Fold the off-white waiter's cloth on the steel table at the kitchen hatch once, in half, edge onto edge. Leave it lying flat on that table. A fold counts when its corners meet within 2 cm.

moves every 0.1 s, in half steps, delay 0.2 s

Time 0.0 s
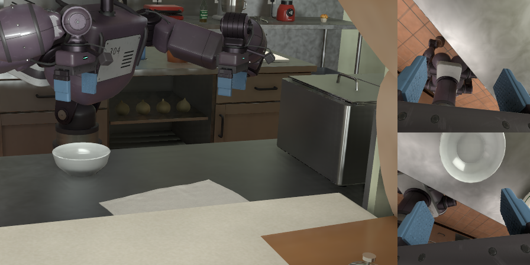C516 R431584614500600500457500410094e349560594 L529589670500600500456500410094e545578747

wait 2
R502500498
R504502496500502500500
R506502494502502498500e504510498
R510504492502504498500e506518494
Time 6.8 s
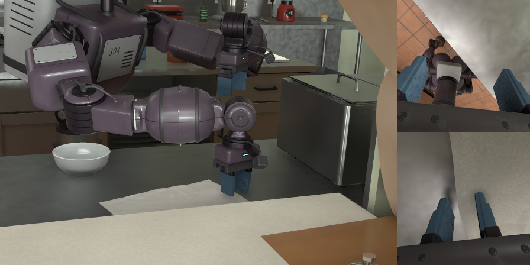C516 R527628576500600500419500442032e441585587 L529589670500600500456500410094e545578747

hold
hold
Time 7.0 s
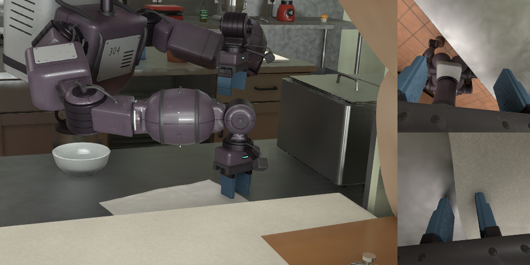C516 R527628576501600499419500442032e442585587 L529589670500600500456500410094e545578747

hold
R500512500502500500493
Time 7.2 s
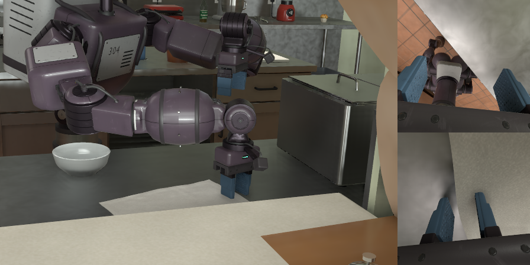C516 R527628576500600499419500442032e442585587 L529589670500600500456500410094e545578747

R500508500
R500506500
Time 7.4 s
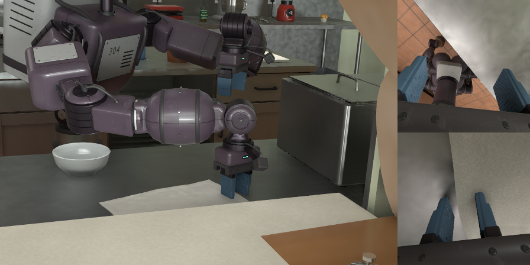C516 R527628576500600499419499442032e442585587 L529589670500600500456500410094e545579747

R500506502502500498493
hold
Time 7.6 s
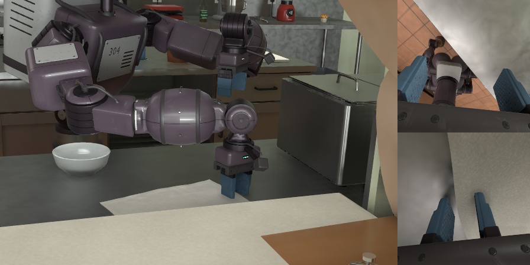C516 R527628576500600499419499442026e442585587 L529589670500600500456500410094e545579747

R500506502502500500493
hold
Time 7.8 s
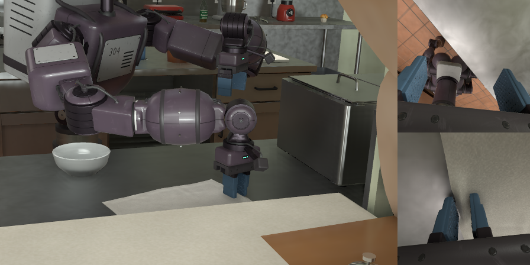C516 R527628576500600499419500442019e442585587 L529589670500600500456500410094e545578747

R500506502500500500496
hold
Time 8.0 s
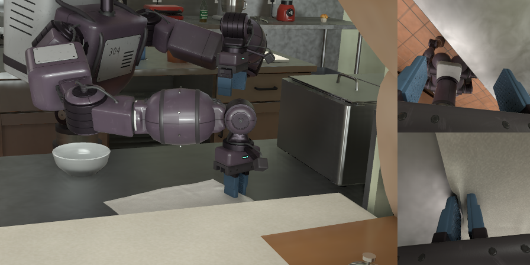C516 R527628576500600500419500442012e442585587 L529589670500600500456500410094e545578747

R498506500502500500497
hold
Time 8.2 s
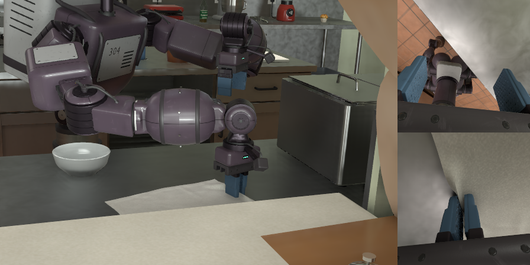C516 R527628576500600499419500442007e442585587 L529589670500600500456500410094e545578747

hold
R494496496508500490500
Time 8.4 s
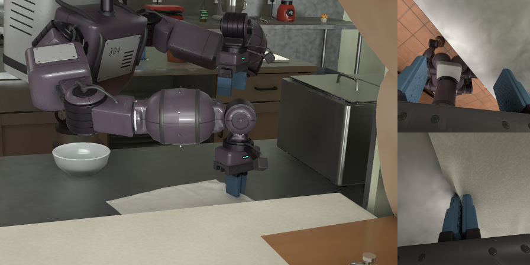C516 R527628576500600500419500442003e442585587 L529589670500600500456500410094e545578747

R490488492516500478497
R482482488520502472500
